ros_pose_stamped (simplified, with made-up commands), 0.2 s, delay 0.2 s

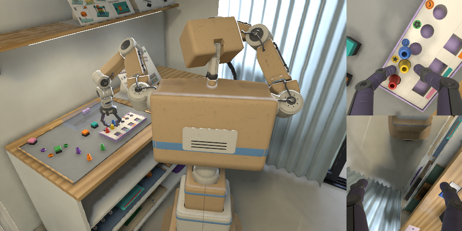R 407 -51 1080, 0 0 -100, 0 100 0, 126, tips 0 -74 146, 0 74 147. L 259 541 832, 17 5 -98, 18 -98 -2, 31, tips 0 25 146, 0 -22 147. Base. Camera -800 24 1600, 83 13 -54, 14 -99 -2
right_pose: {position: {x: 0.4067, y: -0.0507, z: 1.0804}, orientation: {x: 0.000, y: -1.000, z: 0.001, w: 0.001}}
right_gripper: {position: 0.1261}
right_thumb: {thumb_x: 0.0000, thumb_y: -0.0744, thumb_z: 0.1461}
right_index: {index_x: 0.0000, index_y: 0.0736, index_z: 0.1467}
left_pose: {position: {x: 0.2593, y: 0.5408, z: 0.8317}, orientation: {x: -0.992, y: -0.089, z: -0.088, w: 0.020}}
left_gripper: {position: 0.0306}
left_thumb: {thumb_x: 0.0000, thumb_y: 0.0252, thumb_z: 0.1462}
left_index: {index_x: 0.0000, index_y: -0.0220, index_z: 0.1471}
base: {forward: 0.0000, left: 0.0000, turn_left: 0.000}

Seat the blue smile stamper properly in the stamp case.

right_pose: {position: {x: 0.4065, y: -0.0508, z: 1.0803}, orientation: {x: 0.000, y: -1.000, z: 0.001, w: 0.001}}
left_pose: {position: {x: 0.2714, y: 0.5422, z: 0.8648}, orientation: {x: -0.992, y: -0.089, z: -0.089, w: 0.015}}
left_gripper: {position: 0.0317}
left_thumb: {thumb_x: 0.0000, thumb_y: 0.0250, thumb_z: 0.1462}
left_index: {index_x: 0.0000, index_y: -0.0244, index_z: 0.1471}
base: {forward: -0.0002, left: 0.0001, turn_left: 0.000}
